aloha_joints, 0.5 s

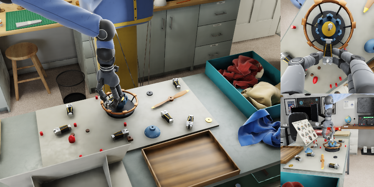R joints 106 43 -119 107 -71 4 114, 742 -284 117, 2 -2 -100, 79 62 0, 23, tips 0 -22 176, 15 23 178, -15 24 177. Torso joints 731. Base. Camera 1808 -509 1014, -74 26 -62, 35 94 -1
[1.852, 0.756, -2.069, 1.871, -1.236, 0.070, 1.987, 0.15, 0.000, -0.022, 0.176, 0.015, 0.023, 0.178, -0.015, 0.024, 0.177, 0.731, 0.000, 0.000, 0.000]

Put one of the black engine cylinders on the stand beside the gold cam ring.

[1.837, 0.757, -2.070, 1.869, -1.228, 0.058, 1.994, 0.06, 0.000, 0.000, 0.166, 0.015, 0.004, 0.171, -0.015, 0.007, 0.172, 0.731, 0.000, 0.000, 0.000]
